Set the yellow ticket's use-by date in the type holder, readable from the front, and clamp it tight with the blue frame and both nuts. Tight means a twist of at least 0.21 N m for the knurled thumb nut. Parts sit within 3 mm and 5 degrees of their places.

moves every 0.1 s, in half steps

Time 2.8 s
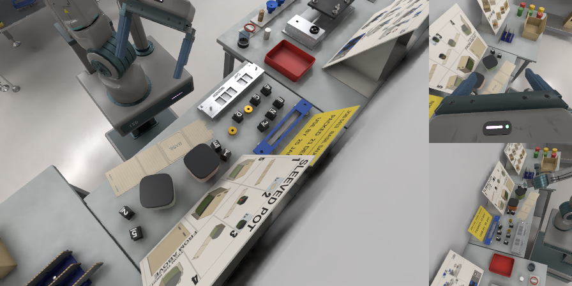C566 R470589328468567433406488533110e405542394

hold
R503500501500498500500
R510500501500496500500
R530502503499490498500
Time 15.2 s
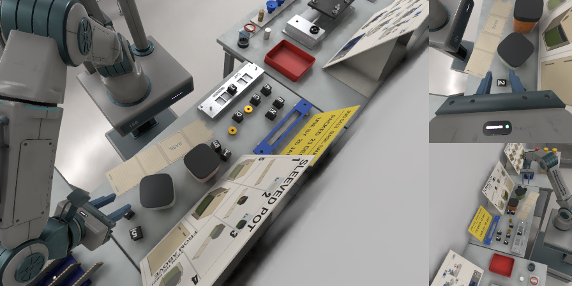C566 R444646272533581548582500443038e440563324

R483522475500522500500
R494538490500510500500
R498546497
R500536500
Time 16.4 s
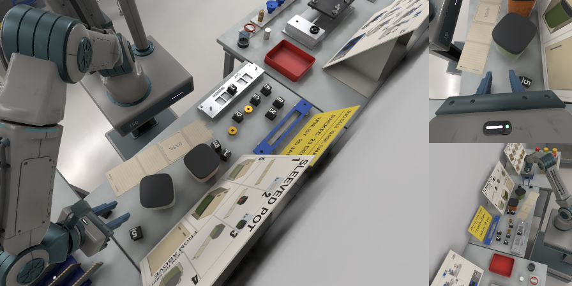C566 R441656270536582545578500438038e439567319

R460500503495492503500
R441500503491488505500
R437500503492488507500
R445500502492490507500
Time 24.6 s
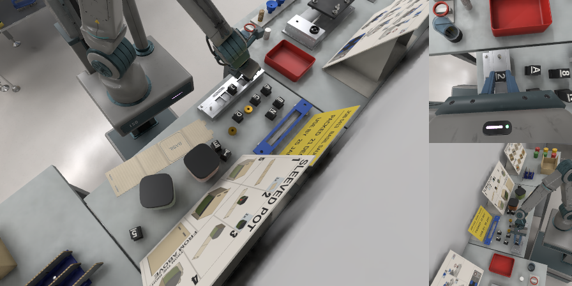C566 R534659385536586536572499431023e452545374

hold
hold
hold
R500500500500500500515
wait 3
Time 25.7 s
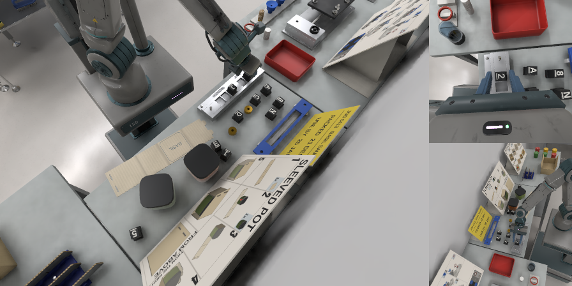C566 R534653385536586536572499430038e449544376

R494438494
R487446482
R475466459502504499500
R461486435503506498500
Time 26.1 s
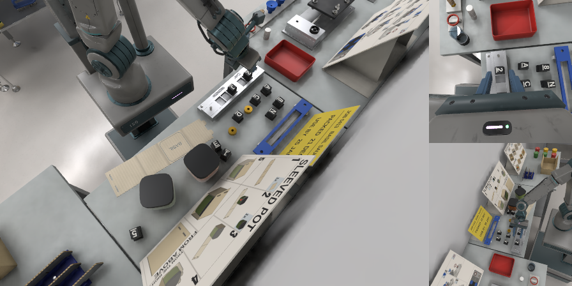C566 R530644379537586536571499429038e440542378

R447496415503508498500
R439500401503510498500
R436500396502510496500
R434502397502510496500
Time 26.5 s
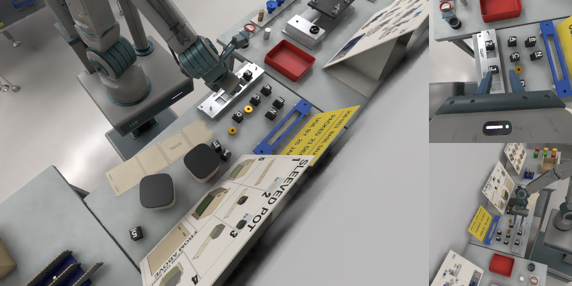C566 R516643358542584535565499424038e434541377

R435500399502510499500
R436500396502510499500
R436502396502508499500
R436502396503510498500
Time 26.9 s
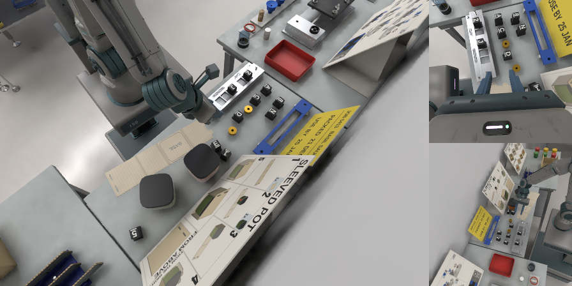C566 R502644336545582534560500420038e433541373

R436502396502510496500
R435500394501510497500
R436500396501510497500
R436502396503510498500
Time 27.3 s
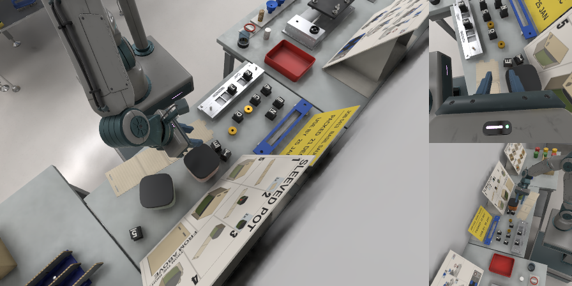C566 R488644314550581531554499416038e436543364

R436502396503510498500
R436502396501510497500
R437500398501510497500
R436500396502510496500
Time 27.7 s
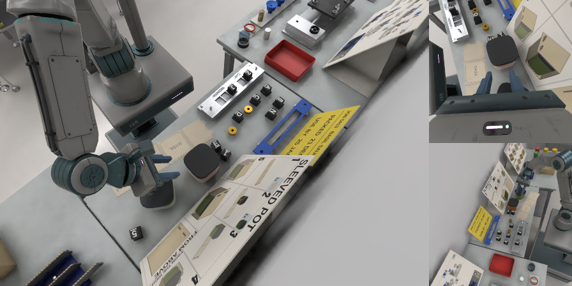C566 R474644292554579529547500412038e439547350

R436500396502510496500
R434500397501510497500
R437500398500510496500
R438502400501510495500
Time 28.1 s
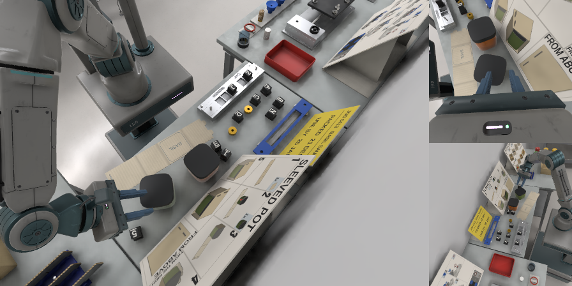C566 R460644270558577526541500409038e438555334

R445502412502510496500
R455504429501508497500
R472516454
R485532474
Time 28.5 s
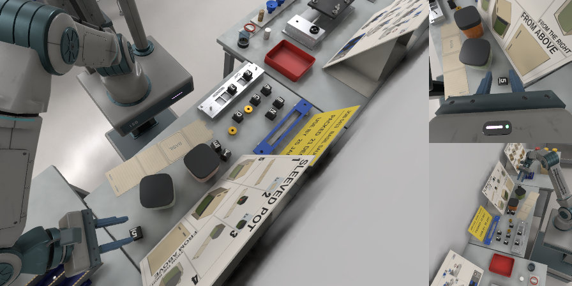C566 R451646256560576524537500407038e435564321

R495544491500502500500
R499548498
R500538500
R500522500
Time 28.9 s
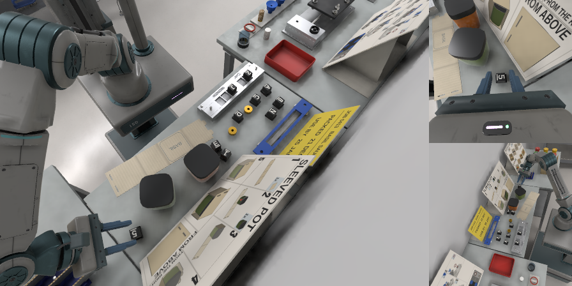C566 R451655256560576524537500407038e435568317

R500508500
hold
hold
hold
R501506502
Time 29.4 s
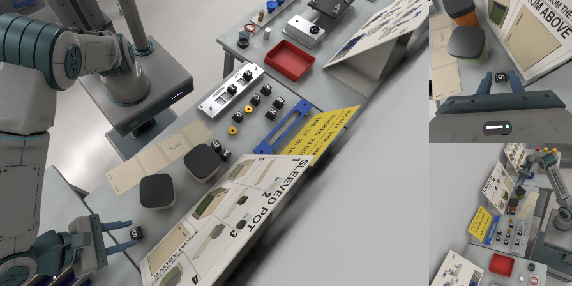C566 R451656256560576524537500407038e435568317

R504514502
R505522504
R505526504498500501500
R501522502
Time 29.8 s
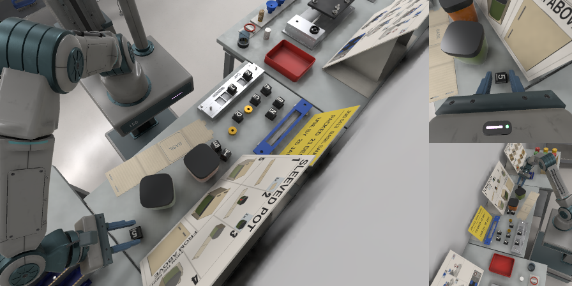C566 R452660256560576523537500407038e435569316

R501514502
R500508500
hold
hold
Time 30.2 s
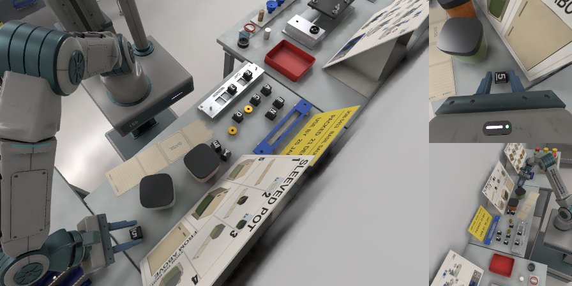C566 R452662257560577523537500407038e435570315

R500500500500500500462
hold
hold
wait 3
R500492500
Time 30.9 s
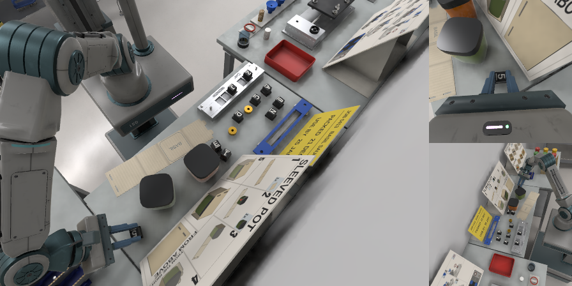C566 R452662256560577523537500407023e435570315

R500480500
R500458500e505486516
R498440501e503480521
R501428502
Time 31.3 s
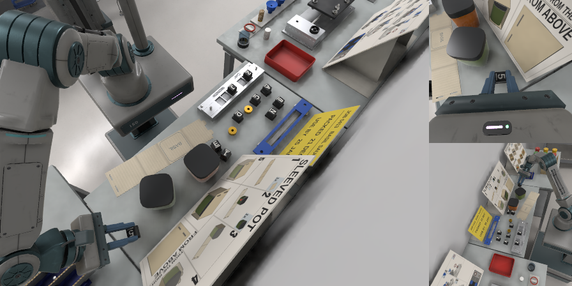C566 R452654256560577523536500407023e436567318

R504424507
R513436522500498500500
R525452541500496500500
R543474568502492499500
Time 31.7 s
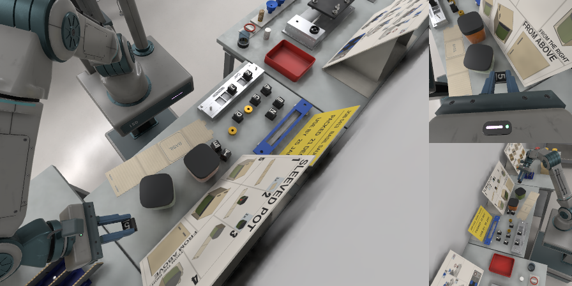C566 R454640261560577524537499407023e436560326

R555490588502490499500
R563498602500490500500
R563498607500488500500
R563498607500488500500
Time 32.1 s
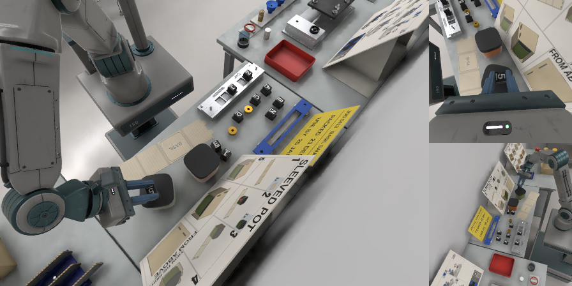C566 R467639282558576528544499410023e438551342

R565500606500488500500
R566500607500490500500
R565498606501490502500
R563498607501490502500
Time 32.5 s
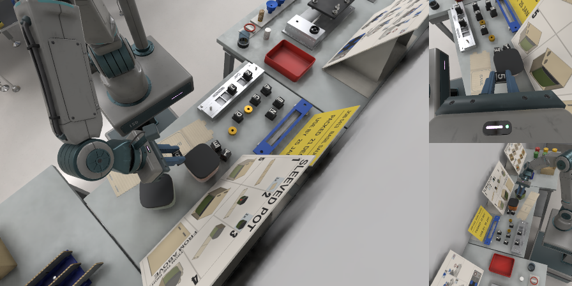C566 R482639304556576532551499414023e437545357

R563500607500488500500
R565500606502488499500
R565498606502488499500
R565498606500490500500
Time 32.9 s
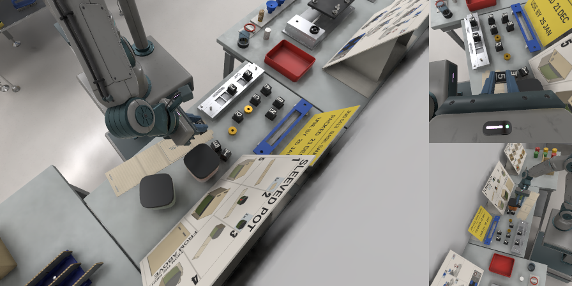C566 R494639324553576537557500418023e434542369

R563498607500490500500
R563500607500490500500
R565500606502490499500
R565498606501490497500
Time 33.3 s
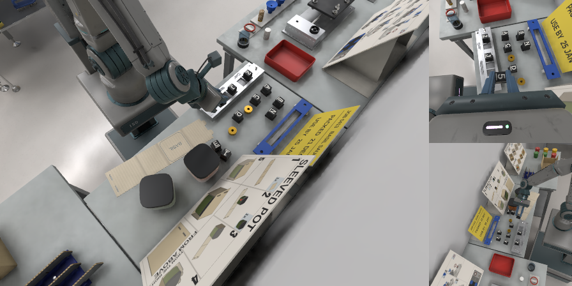C566 R510639350550576541564500423023e432541376

R565498606499490498500
R564500604500490500500
R560500597502490499500
R549502578502492499500
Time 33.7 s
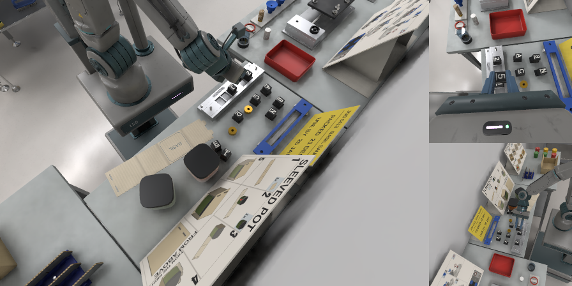C566 R524639372547576545570499429023e434541378

R537506557500494500500
R521524532
R510544513
R503556501502500499500
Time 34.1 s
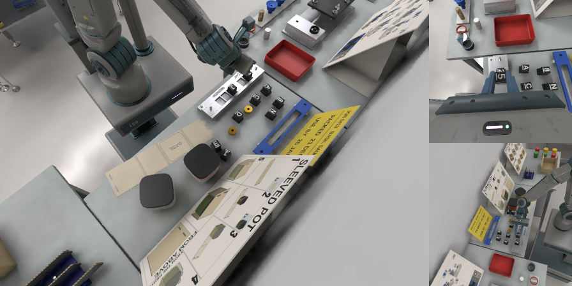C566 R529644380545576546572499430023e440542376

R500558500
R499544498
R499524498
R499508498
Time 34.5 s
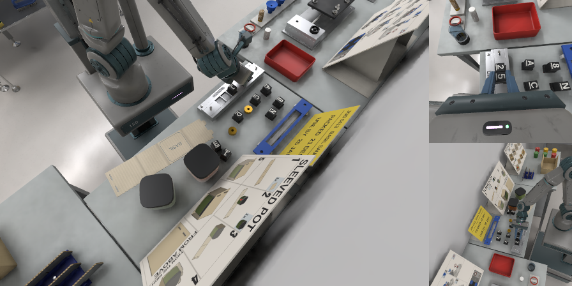C566 R529654380545576546572500431023e447543373

R500502500
hold
hold
R500502500
R498506501
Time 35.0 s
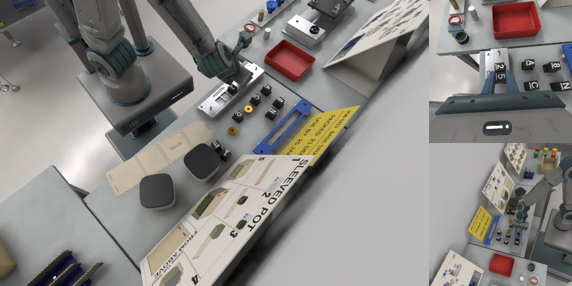C566 R529654380545576546572500431023e447544372

R499510503
R500510500
R500510500
R500510500
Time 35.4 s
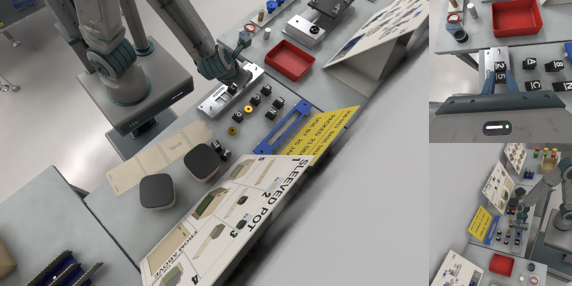C566 R529657380545576546572500431023e449544371

R500510500
R500510500
R498508501
hold
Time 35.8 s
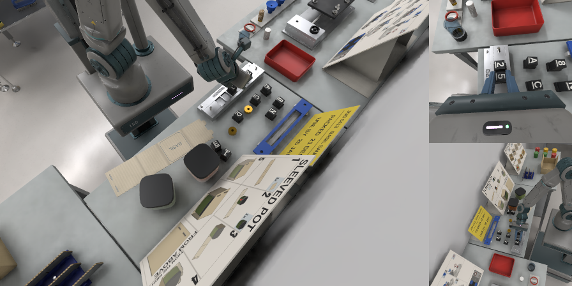C566 R529658380545576546572499431023e450545371

hold
R500502500500498500515
hold
hold
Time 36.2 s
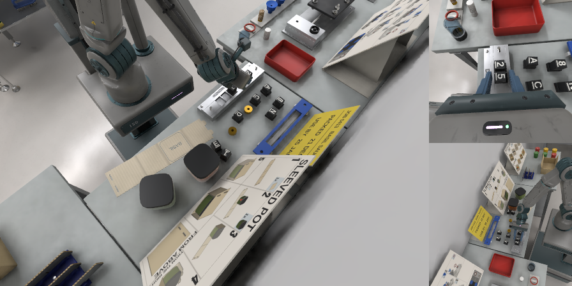C566 R529659380545576547572499431038e450545370

hold
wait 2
R498492501
R500484500
R502470499
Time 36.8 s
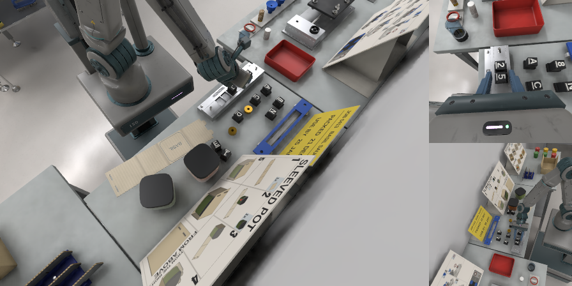C566 R529657381545576547573499431038e449544371

R507464496498502501500
R524470490500506500500
R545486482500508500500
R567496472500512500500
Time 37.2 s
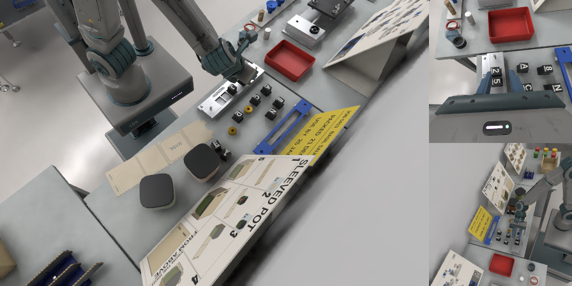C566 R534651378547576545570499429038e448544372

R575498469500514500500
R565500473500512500500
R550504479500508500500
R528512488500506500500
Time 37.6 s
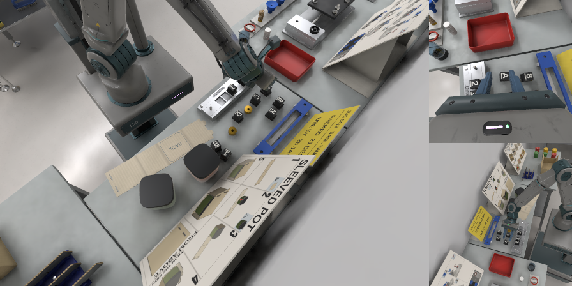C566 R548652373550577541564499423038e456547368

R510520494
R502518499
R500512500
R500506500
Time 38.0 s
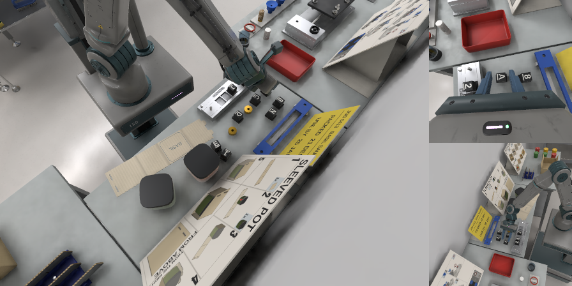C566 R549655372550577540563500422038e459548367

hold
hold
hold
R501506502e508502505
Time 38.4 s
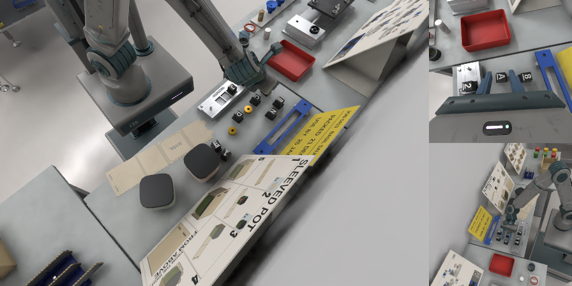C566 R549656372550577540563499422038e459548367

R501514502
R502522503502498499500
R504526502
R504524502
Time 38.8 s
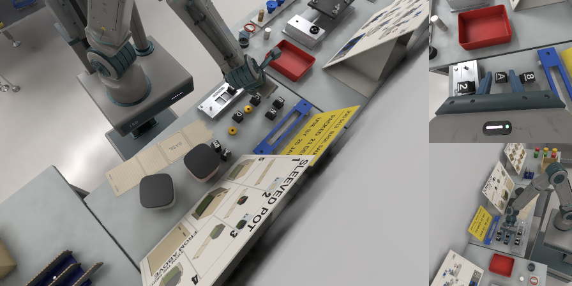C566 R550660373550576541564500423038e463550366

R501518502
hold
hold
hold
R500500500500500500462
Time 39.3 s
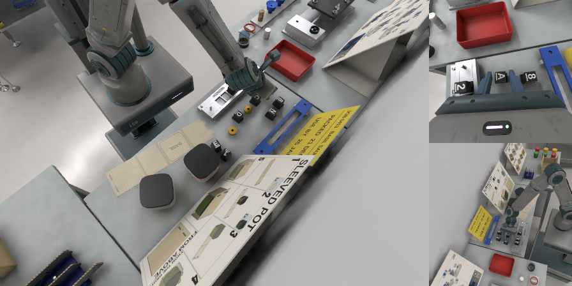C566 R550662373550576541564500423038e464551365

hold
hold
hold
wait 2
R500494500
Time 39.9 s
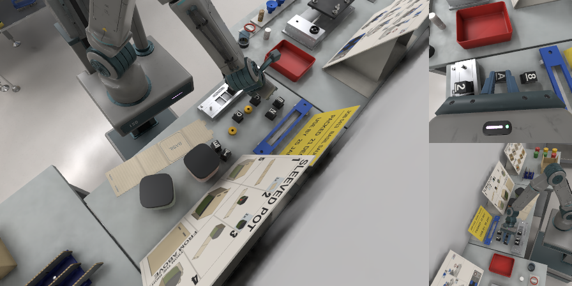C566 R550662373550576541564500423023e464551365

R500484500
R498466501
R498448501
R490442499
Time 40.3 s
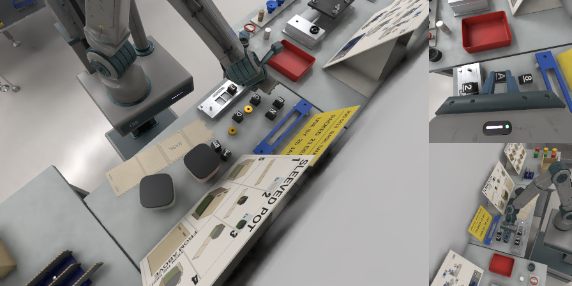C566 R550654373550576541564500423023e460549367

R479448496499498498500
R454468490500496500500
R431486483500492500500
R409496480500490500500
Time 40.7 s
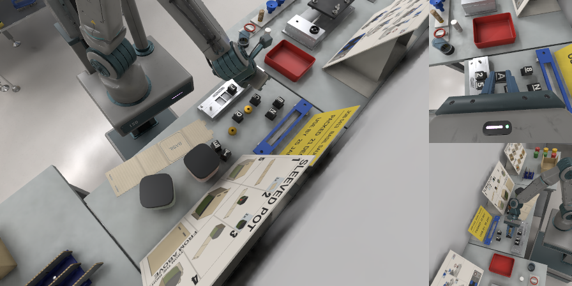C566 R538648370549576543567499425023e450545371

R396500478500490500500
R398500477501490502500
R411502479501492502500
R435506485501494502500
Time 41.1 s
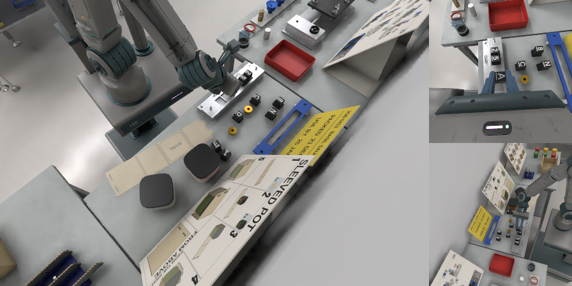C566 R518648366547576546571499429023e439542374

R458512492498494501500
R481524495
R493532497
R499526498
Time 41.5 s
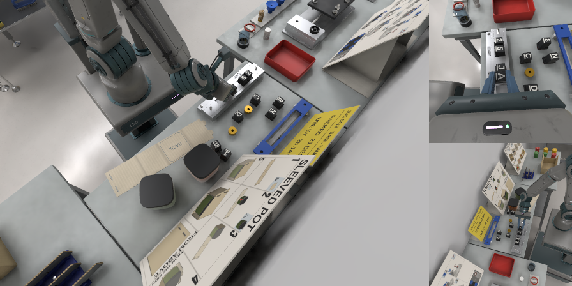C566 R514653365545576547572499431023e439542372

R500516500
hold
hold
hold
hold
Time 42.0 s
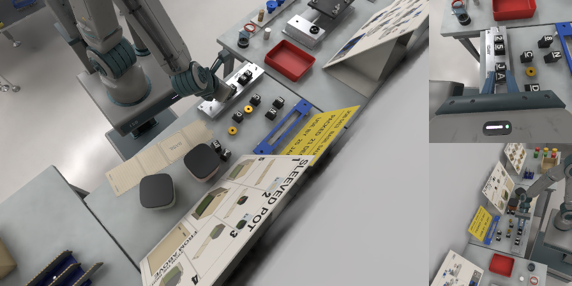C566 R514654365545576546572499431023e441542371

R502502499503500501500
R502506499
R502508499
R500510500
